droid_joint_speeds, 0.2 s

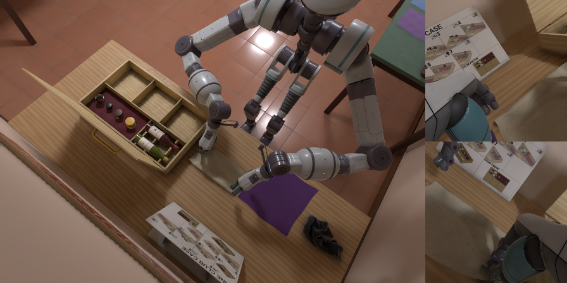R joints 64 40 -59 116 24 -79 59, 673 -95 842, 1 0 -100, 100 7 1, 0, tips 21 48 154, 30 61 155, 6 62 155. L joints 75 50 -62 108 50 -62 43, 729 153 903, -4 -13 -99, -96 26 1, 70, tips 21 -13 153, 29 -103 155, 6 -103 155. Torso joints 481. Base. Camera 1156 166 2197, -36 -18 -91, -59 80 8

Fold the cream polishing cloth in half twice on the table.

[0.00, 0.00, 0.00, 0.00, 0.00, 0.00, 0.00, 1.00, 0.005, 0.022, -0.010, -0.005, -0.015, -0.010, 0.005, -0.010, -0.005, 0.00, 0.00, 0.00, 0.00, 0.00, 0.00, 0.00, 0.41, 0.000, 0.000, 0.000, 0.000, 0.000, 0.000, 0.000, 0.000, 0.000, 0.000, 0.000, 0.000, 0.00]
